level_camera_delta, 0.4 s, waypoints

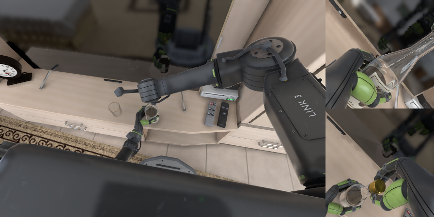R -59 566 366, 1 100 0, -5 0 100, 25, tips 16 27 124, 24 67 126, 7 66 125, -10 42 56, -22 42 51. L -50 723 372, 85 1 53, 53 2 -85, 56, tips 15 -12 124, 20 -83 125, 4 -83 125, -13 -84 122, -28 -90 109. Camera 810, 0 88 48, 100 0 0

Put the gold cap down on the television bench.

R499499500500464501485t499510497i498494498m500496499r500501499l500500500 L500500500500500500485t503446480i500531494m501517496r501508500l501503501
